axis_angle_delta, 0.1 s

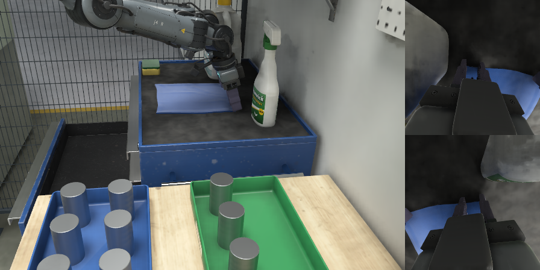R 595 24 978, 29 -1 -96, -3 -100 0, 32. L 599 213 978, 30 0 -95, -3 -100 0, 28. Camera 337 -972 1430, 14 87 -48, 99 -15 2

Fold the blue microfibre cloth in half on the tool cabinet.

right position: -0.2 0.1 -0.4; rotation: -0.16 -0.70 -0.69 0.5; gripper: 2.2
left position: -0.2 -0.2 -0.4; rotation: -0.51 0.85 -0.07 0.1; gripper: 2.3
